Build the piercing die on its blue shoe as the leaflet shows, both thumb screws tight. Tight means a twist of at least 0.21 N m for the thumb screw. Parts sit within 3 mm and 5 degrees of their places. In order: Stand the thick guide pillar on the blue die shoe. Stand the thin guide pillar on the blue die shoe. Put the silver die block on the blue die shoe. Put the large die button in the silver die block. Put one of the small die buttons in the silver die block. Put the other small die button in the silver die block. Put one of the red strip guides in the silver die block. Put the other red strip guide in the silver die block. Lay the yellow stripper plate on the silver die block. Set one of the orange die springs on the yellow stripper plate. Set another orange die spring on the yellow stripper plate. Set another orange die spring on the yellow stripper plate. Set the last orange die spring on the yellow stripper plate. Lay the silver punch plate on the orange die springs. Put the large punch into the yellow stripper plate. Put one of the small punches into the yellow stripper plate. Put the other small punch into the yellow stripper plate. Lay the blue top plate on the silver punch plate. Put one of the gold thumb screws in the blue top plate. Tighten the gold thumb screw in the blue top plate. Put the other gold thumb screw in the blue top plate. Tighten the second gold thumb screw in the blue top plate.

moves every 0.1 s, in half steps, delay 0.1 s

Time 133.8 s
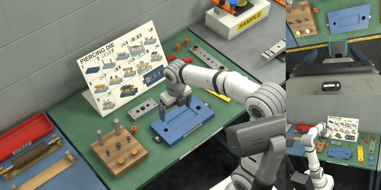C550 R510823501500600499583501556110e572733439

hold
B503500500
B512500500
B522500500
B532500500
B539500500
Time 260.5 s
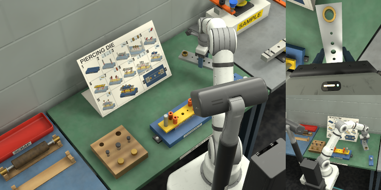C550 R547862606500600499543501590058e553756530

R456448385500450500500
R456450385500448500500
R456452385500448500500
R456454385500448500500
R456456383498448499500
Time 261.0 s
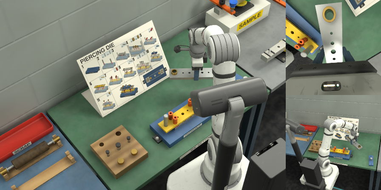C550 R535852577500600500497500600058e550741504

R456460383498448499500
R456464383500448500500
R456472385500448500500
R462484400499454502500
R469498418499462502500
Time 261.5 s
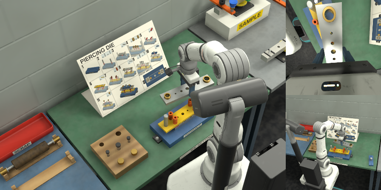C550 R523845544500600500447500585058e553733474

R479508448500476500500
R487510471498488499500
R495506490
R499502498
R501496498
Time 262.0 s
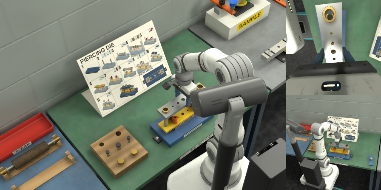C550 R520849537500600499438501578058e553733471

hold
hold
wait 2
R500502500
R501514498
R501520498
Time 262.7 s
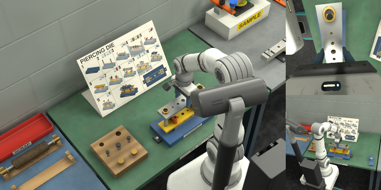C550 R520851537500600499438501578058e553733472

R501518498
R501522498
R501528498
R500520500
R500506500
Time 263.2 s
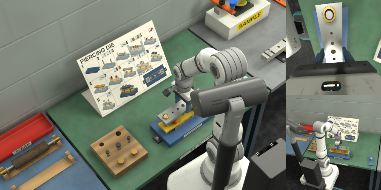C550 R520860536500600499438501578058e550734478

hold
hold
R501500498500498500513
hold
hold
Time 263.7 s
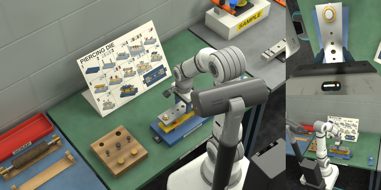C550 R520860536500600499437500578067e549734480

hold
hold
hold
R500486500
R499468498500502500500
R482452489500512500497
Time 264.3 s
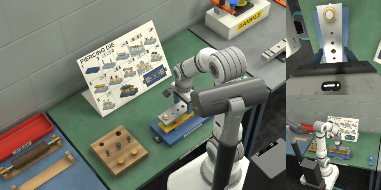C550 R520859536500600499437501578071e549734479

R463446477500522500500
R432456462500536500500
R409472449500550500491
R396490441499558502500
R395502439499560502495
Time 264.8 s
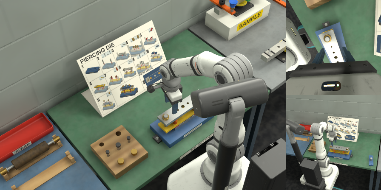C550 R505848527501600500464500593059e552733471

R395508439498560501500
R395512439498558501495
R395516439499558502500
R397518439499560502495
R395520439499560502500
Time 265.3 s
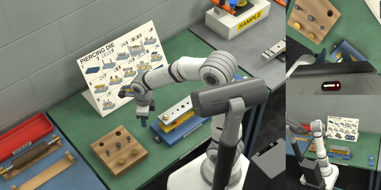C550 R478851511501600500517500599045e542734474

R396522441498556501497
R409524447498550501500
R425524458499544502500
R446520470499532502500
R466516480499520502500
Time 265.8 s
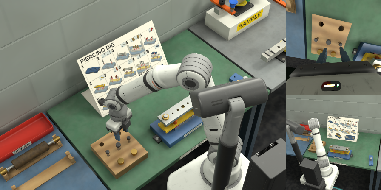C550 R455856497502600500559499581041e524738476

R482512491
R493508496499502502500
hold
hold
R500500500
hold
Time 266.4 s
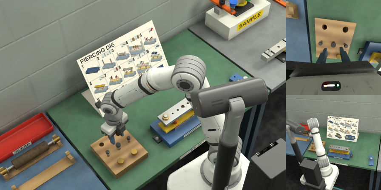C550 R451859496501600500564500577041e519740476

hold
R500512500
R500524500
R500540500
R502546501
R502542501
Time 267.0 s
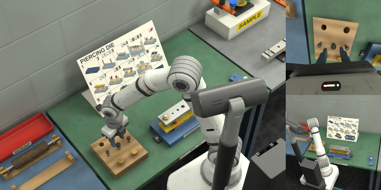C550 R451866496501600500564500577041e515742478

R500530500
R501518498
R500508500500502500472
R500502500
R500500500500500500500
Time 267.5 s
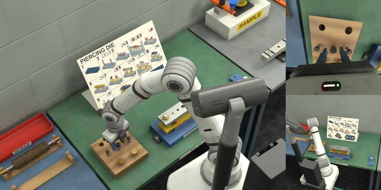C550 R451871496501600500565500576041e512744479

hold
hold
hold
hold
R500500500500500500492
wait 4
R500484500
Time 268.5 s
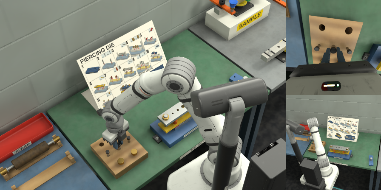C550 R451871496501600500564500577021e512744479

R502464501
R505434504
R514416508
R539408524500504500500
R568414540500506500500
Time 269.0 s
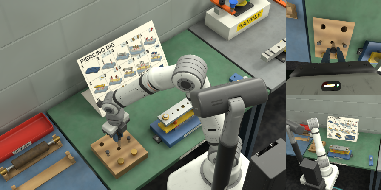C550 R455854498500600499565500576021e525738476

R587426552500508500500
R597436555501508498500
R602444558501508498500
R605450561501508498500
R605456561501508498500
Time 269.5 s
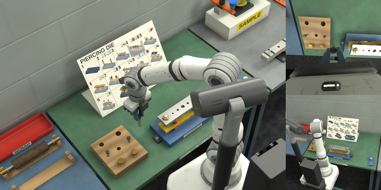C550 R477839511500600499570501572021e545733472

R605460563501510498500
R608466564501510498500
R610472565501508498500
R608488564502508499500
R603506561502508499500
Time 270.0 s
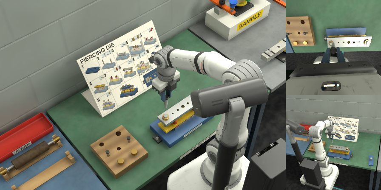C550 R507829529499600499575502566021e559733462

R582528547501506498500
R555544532501504498500
R526544518
R510532507501502498500
R504518501
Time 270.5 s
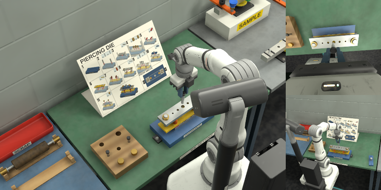C550 R520838536499600499578501563021e557733464

R502510501
R500506500
hold
hold
R500498500
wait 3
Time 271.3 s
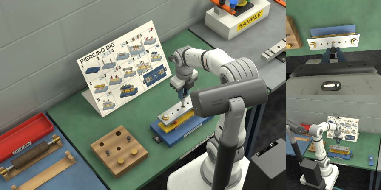C550 R520840536500600499578501562021e556733466

R500510500
R501520498
R501526498
R501528498
R500544500
R500556500
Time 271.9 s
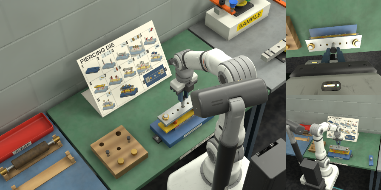C550 R520845536500600499578501562021e554733469

R500554500
R500540500
R501524498
R500512500
R500504500
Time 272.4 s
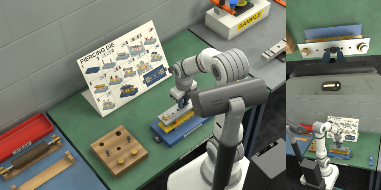C550 R520857536500600499578501562021e550733477

hold
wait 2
R500500500500500500510
R500500500500498500508
hold
R500500500500500500500
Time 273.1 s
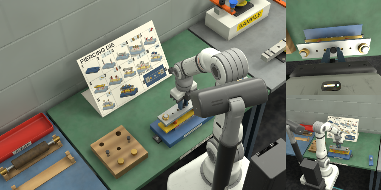C550 R520857536500600499578501563026e550733477

hold
hold
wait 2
R500484500
R497470497500502500500
R477462487500510500500
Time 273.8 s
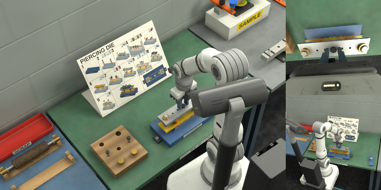C550 R520855536500600499578501563029e551733476

R451464475500520500500
R423470465500528500500
R404480456500536500503
R393492451500540500500
R392502448499542502500
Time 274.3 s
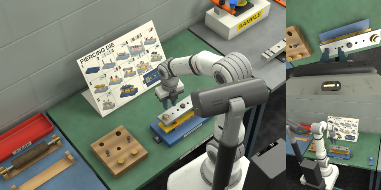C550 R503848528501600500590499543029e551733471

R393510444499540502500
R396514441498540501500
R397520439498538501500
R403526441499536502500
R413528448499532502503
